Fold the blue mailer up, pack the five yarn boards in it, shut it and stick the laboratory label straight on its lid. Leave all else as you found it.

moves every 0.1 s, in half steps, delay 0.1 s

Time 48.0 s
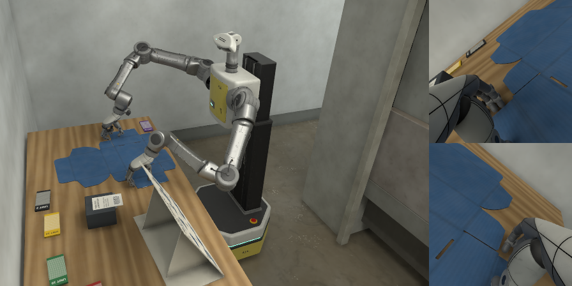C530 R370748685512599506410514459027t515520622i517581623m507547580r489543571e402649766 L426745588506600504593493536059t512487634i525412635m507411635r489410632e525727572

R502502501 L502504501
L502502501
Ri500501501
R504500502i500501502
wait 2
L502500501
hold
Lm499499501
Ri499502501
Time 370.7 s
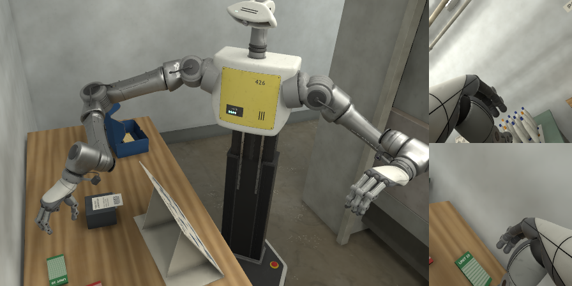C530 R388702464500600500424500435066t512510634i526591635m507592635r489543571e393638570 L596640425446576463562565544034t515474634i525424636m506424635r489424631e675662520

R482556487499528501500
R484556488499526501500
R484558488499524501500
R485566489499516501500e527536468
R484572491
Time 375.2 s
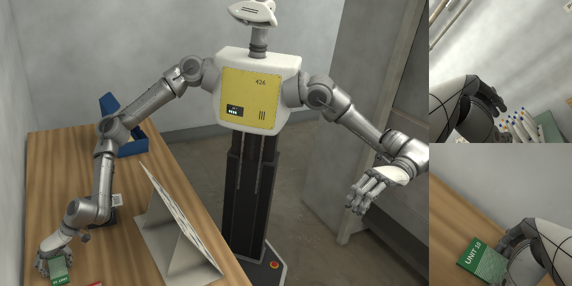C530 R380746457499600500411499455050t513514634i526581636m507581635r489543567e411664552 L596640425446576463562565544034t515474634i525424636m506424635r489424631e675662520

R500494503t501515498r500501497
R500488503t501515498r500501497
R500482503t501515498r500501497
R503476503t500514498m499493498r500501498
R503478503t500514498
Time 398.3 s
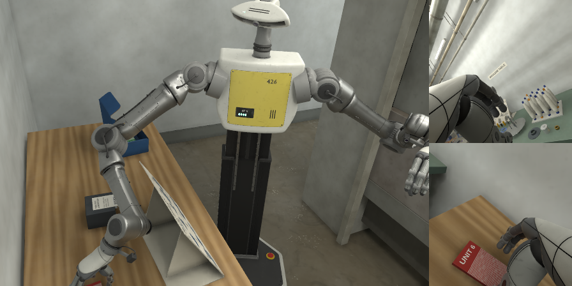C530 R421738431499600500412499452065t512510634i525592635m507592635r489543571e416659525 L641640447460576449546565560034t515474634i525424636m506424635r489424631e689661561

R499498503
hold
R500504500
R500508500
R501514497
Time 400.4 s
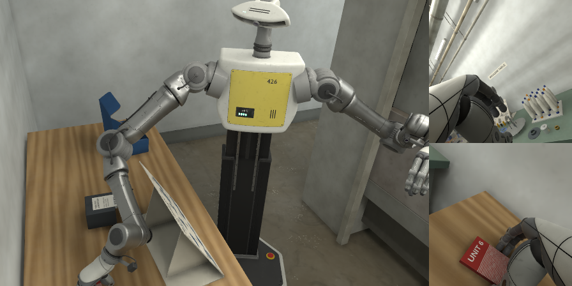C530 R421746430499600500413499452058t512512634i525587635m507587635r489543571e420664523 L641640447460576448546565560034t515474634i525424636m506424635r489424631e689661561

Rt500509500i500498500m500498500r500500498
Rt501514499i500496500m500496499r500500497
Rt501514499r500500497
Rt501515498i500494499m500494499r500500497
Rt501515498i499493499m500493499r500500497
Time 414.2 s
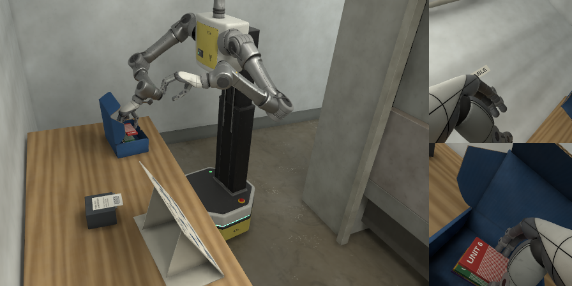C530 R395726674500600500412500452050t513516634i526582635m507582635r489547560e394668773 L461640595435576503576565497034t515474634i525424636m506424635r489424631e581662622

R493538500t496514498
R494530501t496514498
R498522503t496514498
R499516504t496514498
R499512504500500500500t496514498
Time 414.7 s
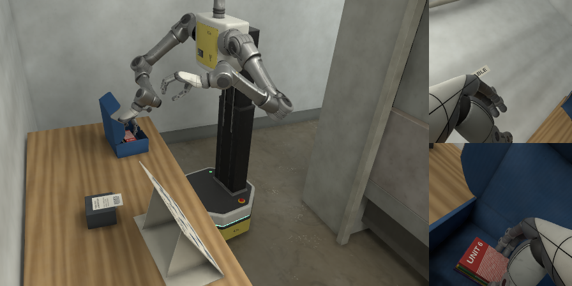C530 R394736673500600500412499452050t513516634i526582635m507582635r489547560e397672773 L461640595435576503576565497034t515474634i525424636m506424635r489424631e581662622

R501508503t496514498
Rt496514498
Rt496515498
Rt496514498m500494499
Rt497513499m500495499
R499504504t498506500i500498500m500498500e497496498
R499500504t500501500i500501500m499500500
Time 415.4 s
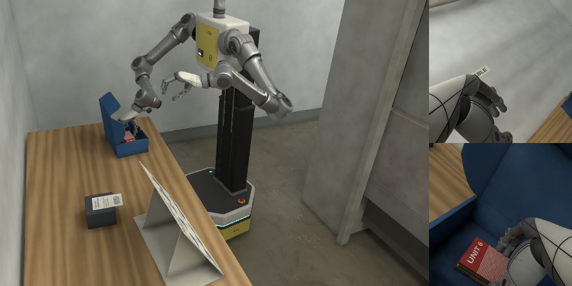C530 R394736673499600500413499452050t513516634i526582635m507582635r489547560e398673773 L461640595435576503576565497034t515474634i525424636m506424635r489424631e581662622

R499498504t500500499m500501500
R499496504t500499500i500501500m500501500
R502478504i500501500m500501500
R504454505t500499500i500502500m500502500
R506432509t499497500i500505500m500505500r500499502e480474501
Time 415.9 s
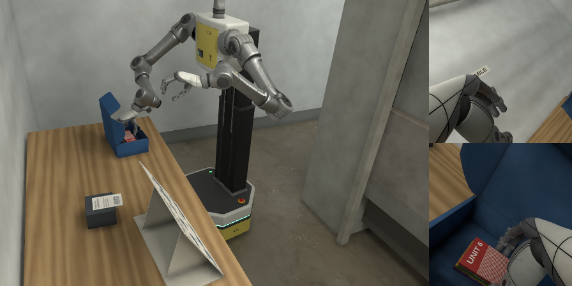C530 R394735673500600500413500452054t513514634i526584635m507584635r489547560e397672773 L461640595435576503576565497034t515474634i525424636m506424635r489424631e581662622

R509420516t500498500i500505500m500505500r500498505e475468505
R508424524499492502500r500497507
R501440534498482503500r500498507
R493454550497476505500r500499505
R487464566496472507500r500500503
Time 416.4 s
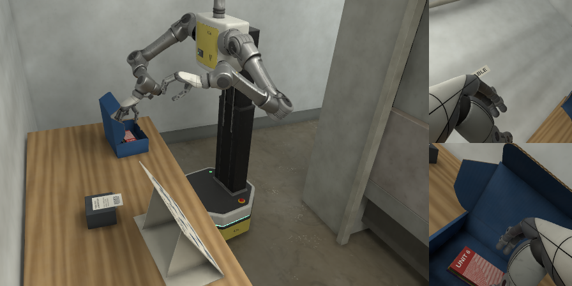C530 R395717678498600498416497447061t512512634i526589635m507589635r489543568e391665778 L461640595435576503576565497034t515474634i525424636m506424635r489424631e581662622

R483472573496472507500r500500502e471460594
R480476571496472507500e476454594
R479480565495472504500
R477484559493472503500
R475486556493472503500
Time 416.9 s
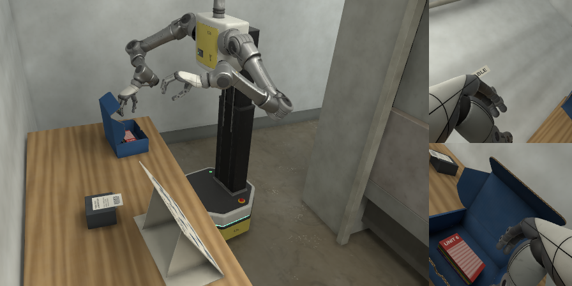C530 R390710694493599493432490427061t512512634i526589635m507589635r489543571e385655802 L461640595435576503576565497034t515474634i525424636m506424635r489424631e581662622

R473486552493472503500
R473488552493470503500
R474488550493472503500
R476490547493474503500
R478492541493476503500
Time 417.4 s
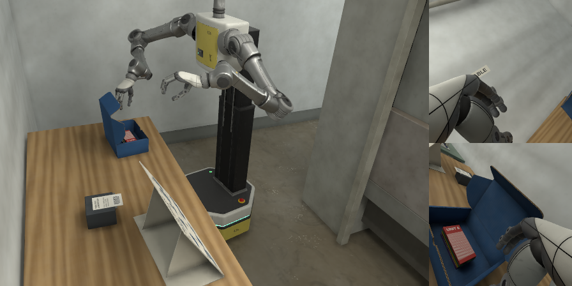C530 R384707707492599485453483413061t512512634i526589635m507589635r489543571e385643823 L461640595435576503576565497034t515474634i525424636m506424635r489424631e581662622

R481496533494480501500
R485498523497486501500
R491500513497492501500
hold
R501498503
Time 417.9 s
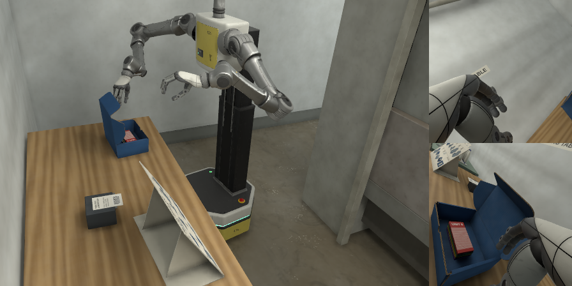C530 R379706714493598480468479408061t512512634i526589635m507589635r489543571e387637832 L461640595435576503576565497034t515474634i525424636m506424635r489424631e581662622

R501498503500500500500
hold
R500498500 L501500503
Re493494493 L501504503e497506498
R502498501e492494494 L502508501e497510498
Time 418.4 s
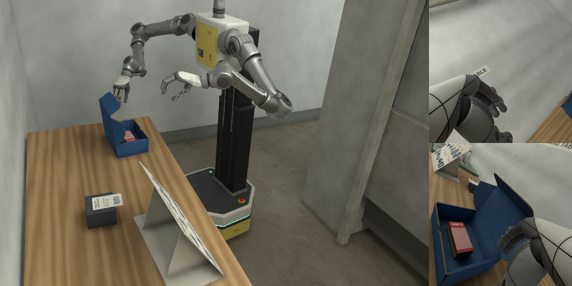C530 R379706714493598480468479408061t512512634i526589635m507589635r489543571e387636832 L461640595435576503576565497034t515474634i525424636m506424635r489424631e581662622

Re494500498 L502512501e497516498
Re496504499 L502516504e497518498
Re494504498 L502522504e498524499
Re493504500 L502526501e498528496
Re493506500 L502530501e497532498
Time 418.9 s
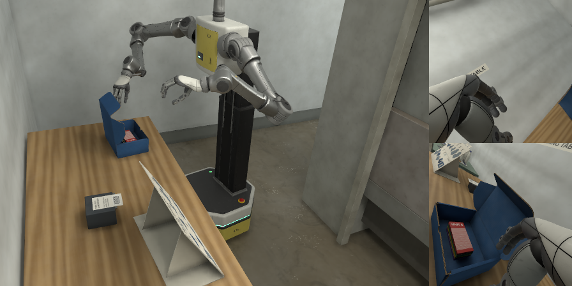C530 R379706714493598480468479408061t512512634i526589635m507589635r489543571e386636832 L461645595435576503576565497034t515474634i525424636m506424635r489424631e581666622

Re494506501 L501532503e497534498
Re494506501 L502534504e497536498
Re494508501 L502538504e497540498
Re494508501 L502540501e497542498
Re496508499 L502542501e497542498
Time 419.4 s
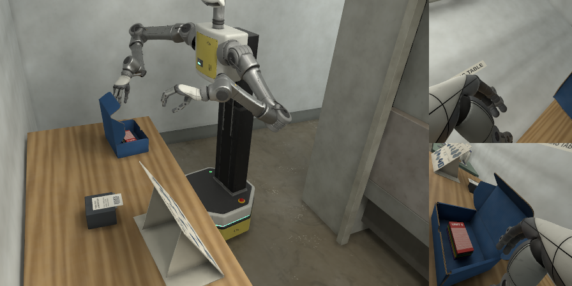C530 R379706714493598480468479408061t512512634i526589635m507589635r489543571e385638833 L461654596435576503576565497034t515474634i525424636m506424635r489424631e581676622

Re496508499 L502544501e498544499
Re497508501 L501544503e498544499
Re497510501 L501544503e498544499
Re499510502 L502544504e498546499
Re499510502 L503542502e497546498
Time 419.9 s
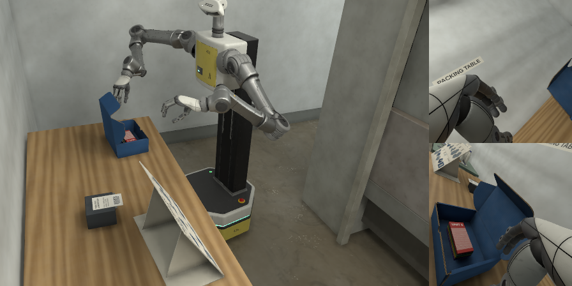C530 R379706714493598480468479408061t512512634i526589635m507589635r489543571e384641833 L461667595435576503576565497034t515474634i525424636m506424635r489424631e581687622

Re500510500 L502540501e497544498
Re500510500 L501538503e497542498
Re502510501 L501538503e497540498
Re502510501 L501534503e498538496
Re502510501 L502530501e498534496
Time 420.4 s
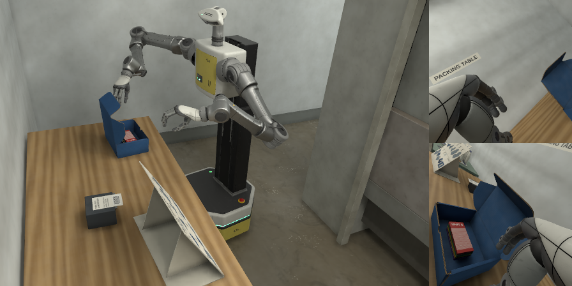C530 R379706714493598480468479408061t512512634i526589635m507589635r489543571e384643834 L461678596435576503576565497034t515474634i525424636m506424635r489424631e581699622

Re503508499 L502528501e498530496
Re501508498 L502524501e498526499
Re501508498 L501520503e498522499
L501514503e498516499
R501502503 L502510504e498512499
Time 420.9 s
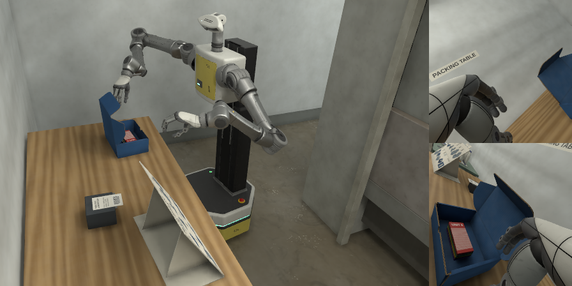C530 R379705714493598480468479408061t512512634i526589635m507589635r489543571e385645835 L461685595435576503576565497034t515474634i525424636m506424635r489424631e581706622

L502506501
L502502501
hold
hold
hold
Re499520502
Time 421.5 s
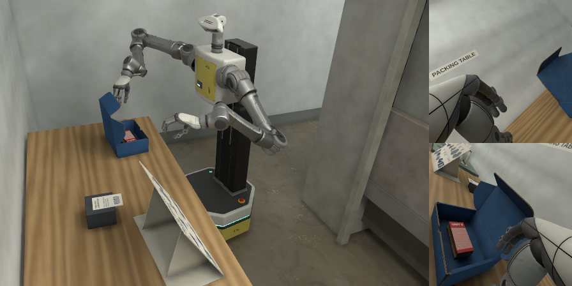C530 R379706714493598480468479408061t512512634i526589635m507589635r489543571e385646835 L461686595435576503576565497034t515474634i525424636m506424635r489424631e581708622

Re499544504
Re498562506
Re499568504 Le497500501
Re503574502
Re504584498
